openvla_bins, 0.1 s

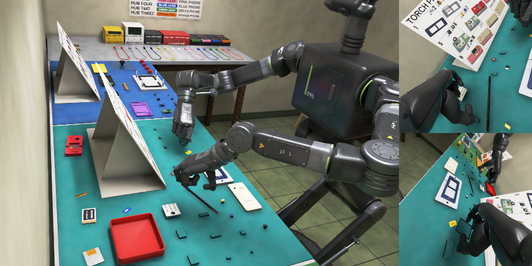R -56 28 1196, -21 88 43, 12 46 -88, 19, tips 17 23 107, 17 68 108, 7 44 68, -10 41 61, -21 40 55. L -15 152 922, -11 87 47, 97 20 -14, 30, tips 16 -16 108, 16 -79 108, 6 -43 74, -10 -40 66, -21 -39 59. Base. Camera 634, 12 -88 -47

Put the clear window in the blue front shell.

133 131 123 127 141 135 41 128 128 128 128 128 128 128 128 128 128 128 128 128 128 128 128 128 128 128 128 128 81 128 128 128 128 128 128 128 128 128 128 128 128 128 128 128 128 128 128
